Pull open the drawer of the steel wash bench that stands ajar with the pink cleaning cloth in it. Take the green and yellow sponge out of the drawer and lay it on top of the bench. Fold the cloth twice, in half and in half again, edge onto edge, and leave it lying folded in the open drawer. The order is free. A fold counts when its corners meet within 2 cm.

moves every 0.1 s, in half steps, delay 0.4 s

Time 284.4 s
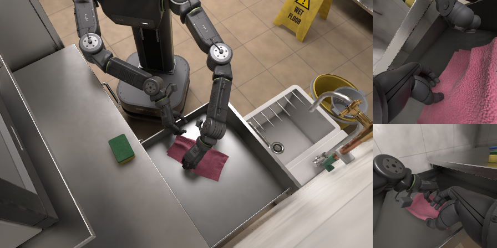C565 R497762369574566485480500402028t512519605i520560606m505560606r492534556l482533550e404727438 L504782337501599484578509562022t513478605i520443605m505443605r492466556l482467550e530729430

R497494503t500497500i500502500m500502500 Lt501498500i500501500m500502499
R496472505t500492500i500508500m500507500 Lt501493499i499503499m500504498r500500498l500500498
R493446506 Lt501489498i499505499m500506498
R491422505 Lr500500497
R491408507 Lt501496500l501500498
R489392506499500497500 Lt500501501m500500501r500500498
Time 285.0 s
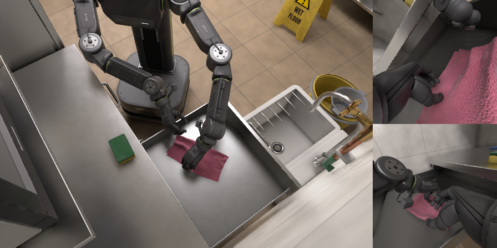C565 R497762369574566485480500402031t512518605i520561606m505561606r492534556l482533550e404727438 L504782337501599484578509562021t512478604i520444605m505444605r492466556l482467550e530729429

R489382506498498495500 Lt500503501r500500498l500500498
R488370503497498492500 Lt500504501i500500501r499500498l500500498
R489364504498496490500 Lr499499499l500499499
R489360506498496490500e489424504 Lt500504502
R491358511498496490500e492418509 Lr500500501l500500501
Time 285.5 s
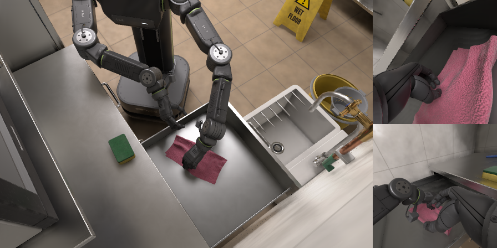C565 R496746370574565485480500402043t512511605i520568606m505567606r492534556l482533550e401719437 L504783337501599484578509562007t513469602i519448604m505449604r492466552l483467547e530730430

R496358520498496490500e495406515 Lm500500501r500500502l500501502
R502362531497496488500e494410519 Li501500500
R509364543497498488500e498408525 Lr500500502
R514370554497498486500e500418526 Lm500501500l500500501
R517372562497500486500e504416532 Li500501500
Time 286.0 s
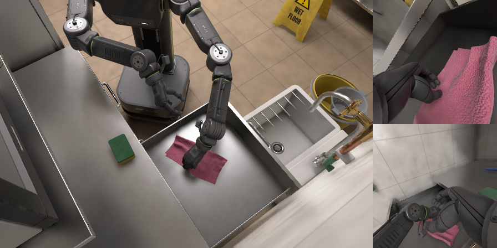C565 R494720370578561485482500402044t512511605i520568606m505567606r492534556l482533550e398706437 L504783337501599483578509562010t513471604i519448605m505449604r492466551l482466546e530730430

R519376567497500486500e504420537 Lr500500501
R522378570497500486500e509424539 Ll501500501
R522378570497500486500e513422545
R522380569497498486500e514428548
R521382568497498486500e516428553
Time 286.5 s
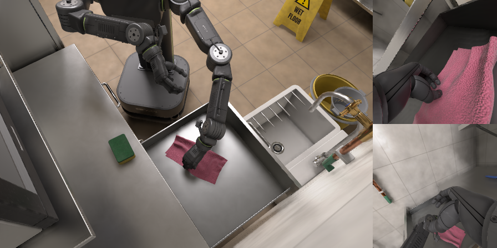C565 R496694379583553485483500402044t512511605i520568606m505567606r492534556l482533550e397688441 L504782337501599483578509562009t513471604i520449605m505449605r492466554l482467548e530730430

R518398560498498488500e519442547
R514418548498500490500e517458536
R508448532
R504472517
hold
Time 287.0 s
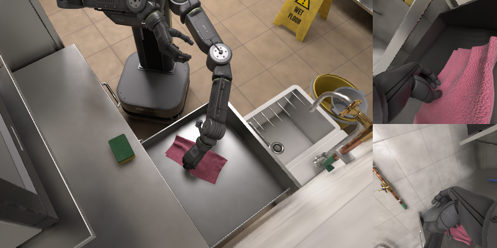C565 R501670392588545485483500401044t512511605i520568606m505567606r492534556l482533550e399672450 L504782337501599483578509562009t513471604i520449605m505449605r492466554l482467549e530730430

hold
hold
hold
L496480505i500499500r500500501
L493458506t500506500i500495500m500495500
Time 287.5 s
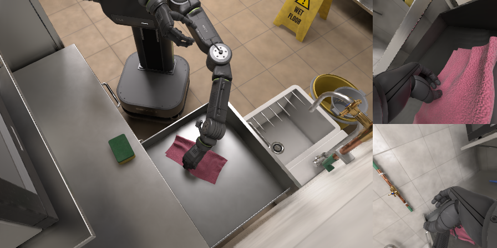C565 R503662397589542484483500402044t512511605i520568606m505567606r492534556l482533550e401667455 L504782337501599483578509562009t513471604i520449605m505449605r492466554l482467549e530730429

L486440511t500510500i500491500m500491500l500500501
L478436521499498497500t500509500i500491500m500490500
L464446539496492489500e542456523
L450460555491486481500e549446528
L436472572490480474500e547444531
L427482582488480473500e535452526
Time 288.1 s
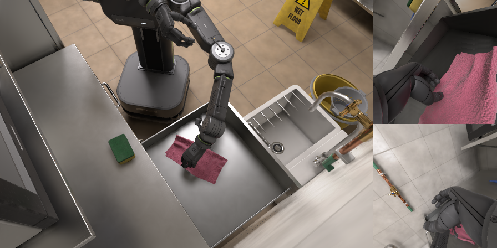C565 R503662396589542484483500401044t512511605i520568606m505567606r492534556l482533550e401667455 L503777338502599483578509562022t513478604i520443605m505443605r492466555l482467550e531727430

L432494577489480476500
L442502562489484480500
L459516545493488486500
L472526529
L483536519
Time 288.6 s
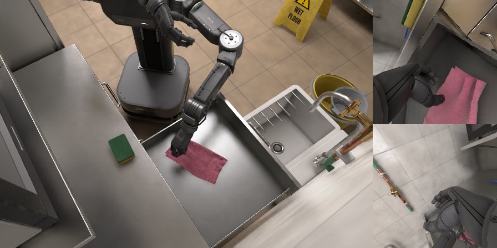C565 R503662397589542484483500401044t512511605i520568606m505567606r492534556l482533550e401667455 L493770349518596479572502569031t513482604i520439605m505439605r492466555l482467550e540718436

L488540512
L492542509
L494540508
L496528505
L498516504
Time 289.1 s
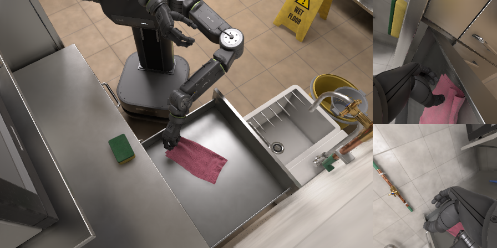C565 R503662397589542484483500401044t512511605i520568606m505567606r492534556l482533550e401667455 L487774356527593476567499574031t513482604i520439605m505439605r492466555l482467550e541717436

hold
hold
hold
hold
L499500502
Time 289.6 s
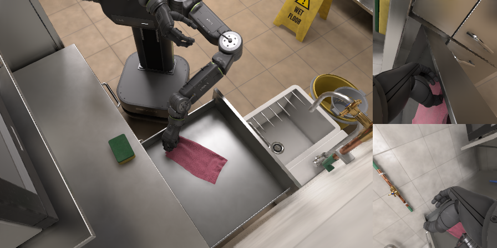C565 R503662397589542484483500401044t512511605i520568606m505567606r492534556l482533550e401667455 L486781357527593476567499574031t513482604i520439605m505439605r492466555l482467550e540720436

L499506502498500499500
L499508502
L499508502
L500506500
hold
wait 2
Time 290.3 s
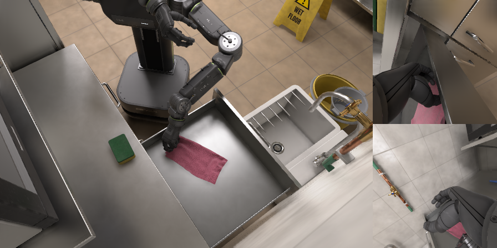C565 R503662397589542484483500401044t512511605i520568606m505567606r492534556l482533550e401667455 L486782357527593476567500574031t513482604i520439605m505439605r492466555l482467550e540720436

hold
Li500499501
hold
Li500498501
Li501498501
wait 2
L501504503503502499500t500503500i501494500m500498500
L502504505
L504504506t500505500i501490500m500495500
L505504509t500502500i501492500m500498500
L505502509t500505500i501488500m500495500
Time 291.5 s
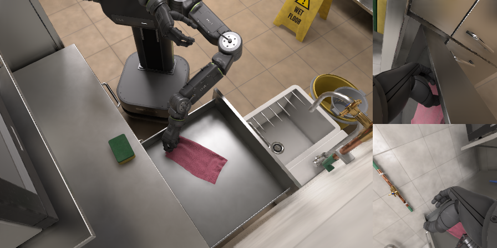C565 R503662397589542484483500401044t512511605i520568606m505567606r492534556l482533550e401667455 L486782356526593475568500574030t513483604i520440606m505439605r492466555l482467550e540721436

L505504509t500502500i501491500m500498500
L503502508t500506500i501487500m500494500
L503502508502500496500t500502500i501492500m500498500
L503502508t500506500i501488499m500494500
L504502506t500503500i501494499m500498500
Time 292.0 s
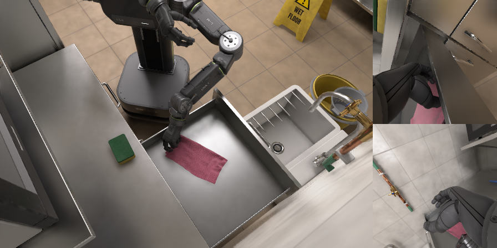C565 R503662397589542484483500401044t512511605i520568606m505567606r492534556l482533550e401667455 L487782357526593476568500573040t512487604i520434605m506434605r492466555l482467550e541720436

L505504509t500507500i500491499m500494500
L505502509t500503500i500497500m500497500
L505502509t500506500i500494500m500494500
L505502509t500503500i501499500m500497500
L505502509t500507500i501496500m500494500
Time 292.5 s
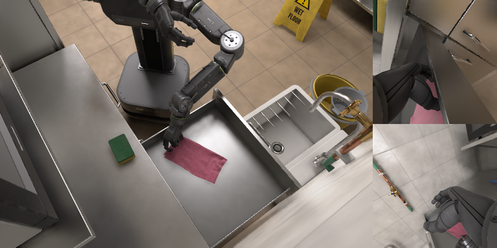C565 R503662397589542484483500401044t512511605i520568606m505567606r492534556l482533550e401667455 L488782359527593476568499573056t512493604i520421604m506428605r492466555l482467550e542720437

L505502509t500503500i501500500m500497500
L505502509503500499500t500506500i501497500m500494500
L505502509t500503500i501500501m500497500
L505502509t501506499i501498500m500494500
L505500509t501503500i501501501m500497500
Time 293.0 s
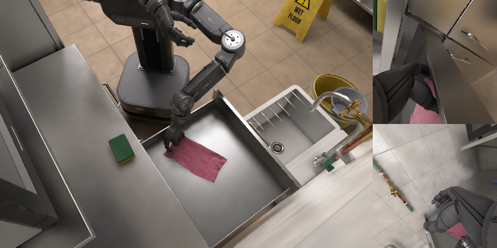C565 R503662397589542484483500401044t512511605i520568606m505567606r492534556l482533550e401667455 L489783360527593476568499573069t512500604i520414604m506422605r492466555l482467550e543720438

L505502509t500505499i501499499m500494500
hold
L504502506
Li501502501
Li501503501
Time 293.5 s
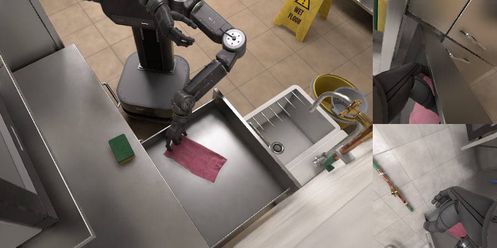C565 R503662397589542484483500401044t512511605i520568606m505567606r492534556l482533550e401667455 L490783361527593477568498573080t513507604i520410604m506414605r492466555l482467550e544720439

Li501505502m499500500
Li501507502
Li501508503
Li501509503
Li501510503
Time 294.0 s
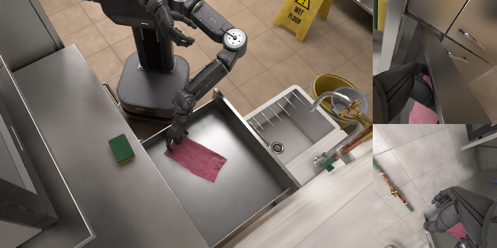C565 R503662397589542484483500401044t512511605i520568606m505567606r492534556l482533550e401667455 L491783362527593477568498573080t512510603i520408603m505410605r492466555l482467550e545720440

Li501510503
L499502502i501510502
hold
Li501508502
Li501509502
Li501509502m500501500
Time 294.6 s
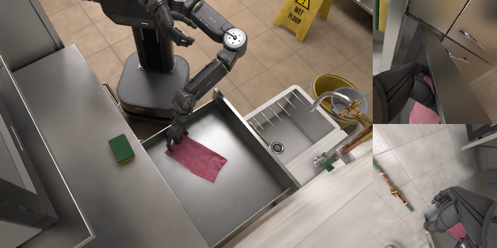C565 R503662397589542484483500401044t512511605i520568606m505567606r492534556l482533550e401667455 L491782362527593477568499573080t512510603i520414605m505410605r492466555l482467550e545720440

L502488501i501507501
L503470497t500499500i501505501m500502500
L513456486504500502500t500493501i501504499m500507500
L522446470506500507500t500488501i500505498m500512500
L539448450509502515500t500485501m500512500
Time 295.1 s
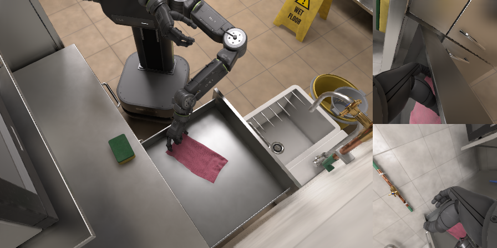C565 R503662397589542484483500401044t512511605i520568606m505567606r492534556l482533550e401667455 L490782362527593477568499573080t512510603i519419606m505411605r492466555l482467550e545720440

L553456429513502521500t500487500i500507499m501512500
L563460416513504525500t500488500m501512500
L564462412512504527500t500496500i500505500m500507500
L558468423510504526500t500496500i500503500m500505500
L547474437507502523500t500497500m500501500
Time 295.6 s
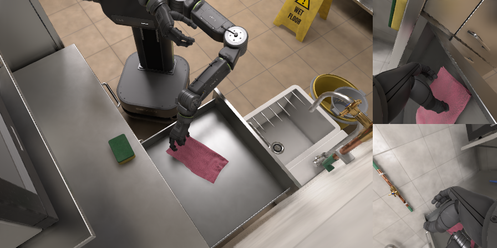C565 R503662397589542484483500401044t512511605i520568606m505567606r492534556l482533550e401667455 L495775357523595481568498573058t512497605i520428605m505423605r492466555l482467550e545718440

L531482459504502515500t500501500m500501500
Lt500499500i500501500m500502500
Lt501493499i499504500m500505499r500500499l500500499
Lt500499500i500501500m500501500r500501500l500501500
Lt500499500i500499500r500500501l500501500
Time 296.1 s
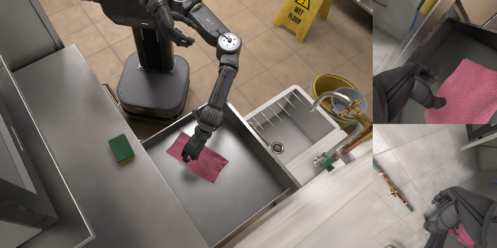C565 R503662396589542484483500402044t512511605i520568606m505567606r492534556l482533550e401667455 L506769341506599489570504571042t512488605i520434605m505433605r492466555l482467550e538720434

L499498502t500502500r500500501l500500501
Lt500501500i500499500
Lt500499500i500502500m500502500
L498498504500492500500t500498500i500501500m500501500
L500500504499484502500t500493499i500503500m500504499r500500499l501500499e507490503
L501502507498472504500t500497500i500503500m500503500
L501502507498462504500t500496500m500503500l500500499
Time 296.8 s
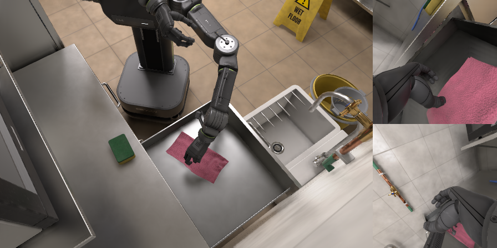C565 R503662397589542484483500401044t512511605i520568606m505567606r492534556l482533550e401667455 L507768339504599489570505571039t513487604i520434605m505434605r492466556l482467551e536720432

L501504507500454504500t500501500i500501500m500500501
L501504507499450506500t500501500m499500500r500500501
L501504507499450506500m499500500l500500501
L503506508498450506500m500501500
L500506509499450506500m501500500
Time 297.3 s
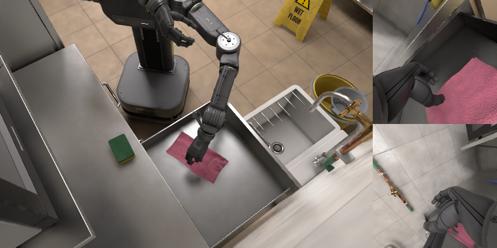C565 R503662397589542484483500401044t512511605i520568606m505567606r492534556l482533550e401667455 L508769340504599490559506581030t513482604i520438605m505438605r492466555l482467550e538718434

L500506509499450506500
L501504507499450506500
L501504507498448506500e492490492
L501504507498448506500
L501504507498448506500
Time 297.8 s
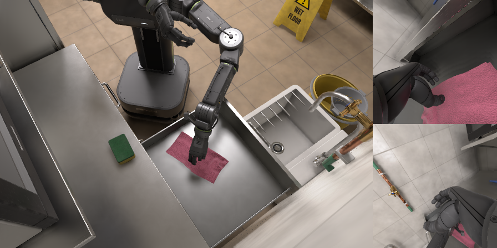C565 R503662397589542484483500401044t512511605i520568606m505567606r492534556l482533550e401667455 L508770341504600491528508596031t513483604i520438605m505439605r492466556l482467550e540716436

L501504507498450506500
L502504505498450506500
L501504507500450504500
L501506507500448504500
L503506508500448504500
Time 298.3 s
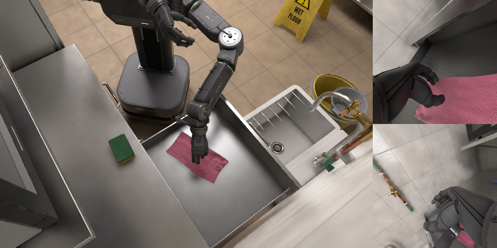C565 R503662397589542484483500401044t512511605i520568606m505567606r492534556l482533550e401667455 L509772342503600491493509599032t513483604i520438605m506438605r492466556l482467550e540714436

L501506507498448504500
L502504505498450504500e471498481
L501506507499450506500
L502506505499450506500
L502506505500450504500
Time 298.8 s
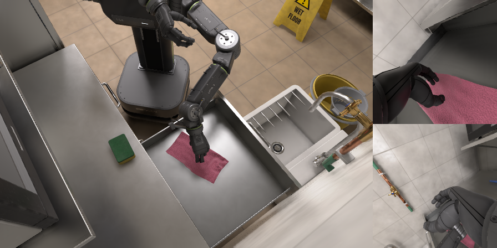C565 R503662397589542484483500402044t512511605i520568606m505567606r492534556l482533550e401667455 L509773343502600492460508591032t513483604i520438605m506438605r492466556l482467550e537715433

L501514507498454504500
L501526507499460502500
L503534508499466502500e470514483
L501538507501470503500e469506482
L502530505499478502500e473502486
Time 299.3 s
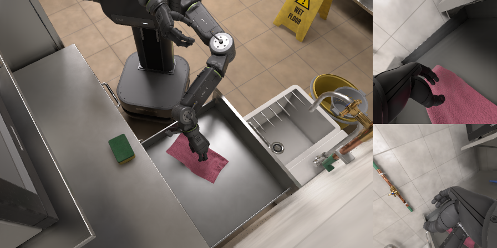C565 R503662397589542484483500402044t512511605i520568606m505567606r492534556l482533550e401666455 L510775343501600491431507572032t513483604i520438605m506438605r492466556l482467550e532715430

hold
hold
hold
hold
hold
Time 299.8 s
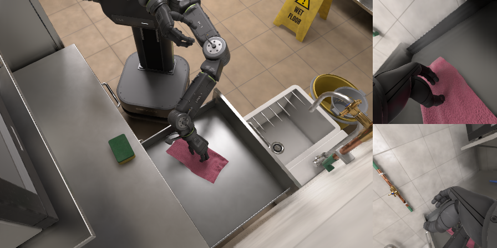C565 R503662396589542484483500402044t512511605i520568606m505567606r492534556l482533550e401667455 L511781344500600491417505556032t513483604i520438605m506438605r492466556l482467550e526717426

L497500503
L494504504
L493508506
L494510504
L497510503
L499508502
L499506502t500502501
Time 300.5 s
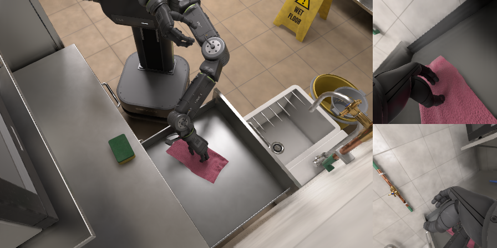C565 R503662397589542484483500401044t512511605i520568606m505567606r492534556l482533550e401666455 L510782345501600491417506555032t513483604i520438605m506438605r492466556l482467550e526717426

Lt500502501i500501500m500502500
Lt500498501i500505500m500505500
L501504503t500497501
Li500505500m500505500
Lt500496500i500505500m500505500
Lt500495500i500505500m500505500
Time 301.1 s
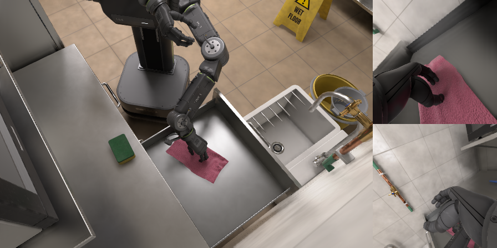C565 R503662397589542484483500401044t512511605i520568606m505567606r492534556l482533550e401667455 L510782345500600491417505555029t512481604i520439605m506439605r492466556l482467550e525717426

Li500505500m500505500
Lt500496500i500505500m500506500
L499504502t500496500i500505500m500506500
Lt500496500i500505500m500506500
Lt500496500i500505500m500506500
